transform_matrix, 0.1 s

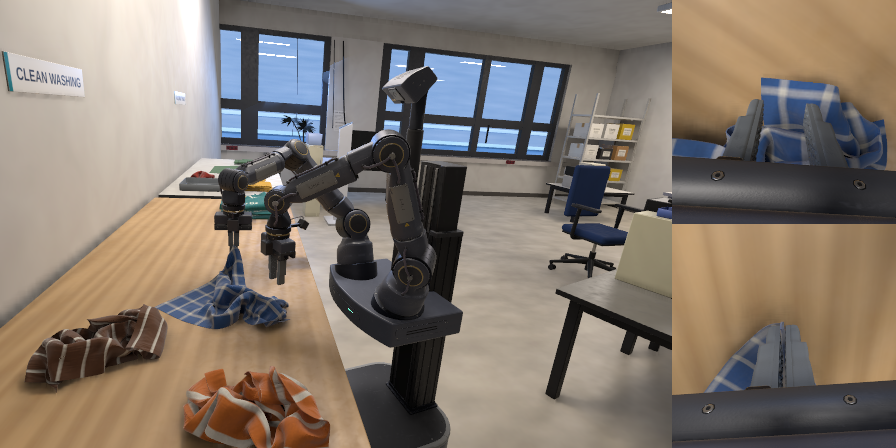R 514 -132 887, 0 -1 -100, -98 21 0, 3. L 428 70 872, 0 0 -100, -26 97 0, 33. Base. Camera 692 1012 1318, -40 -87 -28, -91 40 7
right matrix: -0.207 -0.978 0.001 0.514 -0.978 0.207 -0.006 -0.132 0.005 -0.002 -1.000 0.887; gripper: 0.003
left matrix: -0.965 -0.261 0.002 0.428 -0.261 0.965 -0.001 0.070 -0.001 -0.002 -1.000 0.872; gripper: 0.033
base: 0.000 0.000 0.000

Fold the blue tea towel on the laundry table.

right matrix: -0.208 -0.978 0.001 0.514 -0.978 0.208 -0.006 -0.131 0.005 -0.002 -1.000 0.887; gripper: 0.001
left matrix: -0.965 -0.263 0.002 0.428 -0.263 0.965 -0.002 0.070 -0.001 -0.003 -1.000 0.869
